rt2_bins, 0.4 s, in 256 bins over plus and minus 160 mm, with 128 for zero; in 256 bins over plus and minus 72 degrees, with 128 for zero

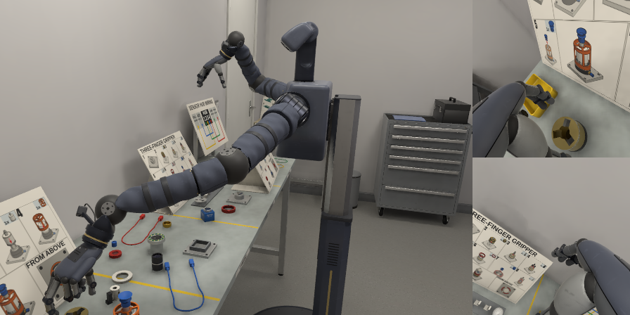R 475 -181 508, 0 0 -100, 100 0 0, 96, tips 15 -12 123, 21 106 124, 4 106 125, -13 107 122, -28 104 102. L 461 790 79, 0 0 -100, -37 -93 0, 78, tips 15 0 125, 24 -93 126, 6 -94 125, -10 -40 66, -21 -39 60. Base. Camera -96 1400 632, 26 -93 -26, -96 -28 2

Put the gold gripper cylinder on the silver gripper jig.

0 128 128 128 128 128 128 0 128 128 128 128 128 128 128 128 128 128 128 128 128 128 128 125 127 106 128 128 128 47 128 128 128 128 128 128 128 128 128 128 128 128 128 128 128 128 128 128
